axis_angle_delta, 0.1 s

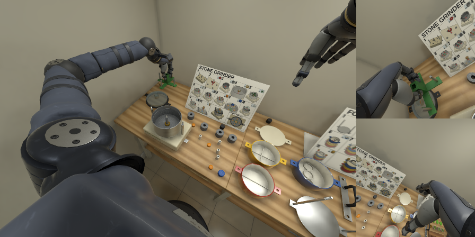R 550 3 517, 0 0 -100, 100 0 0, 96, tips 15 -12 123, 21 106 124, 4 106 125, -13 107 122, -28 104 102. L 574 523 263, 0 1 -100, -99 -14 0, 19, tips 16 -29 124, 24 -62 125, 7 -62 125, -10 -43 56, -22 -42 51. Base. Head 40 52. Camera 108 49 708, 48 40 -78, 64 -77 0

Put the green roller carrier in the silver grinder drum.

right position: 0.0 0.0 0.0; rotation: 0.06 -1.00 -0.04 0.1; thumb: 0.0 0.0 0.0
left position: -2.8 -2.3 -0.1; rotation: -0.46 0.55 0.70 0.7; gripper: 0.4; thumb: 0.2 -2.2 -0.7; index: -0.2 1.1 -0.4; middle: -0.1 1.1 -0.4; ring: 0.0 0.0 0.0; little: 0.0 0.0 0.0
base: 0.0 0.0 0.0
head: -0.1 0.0
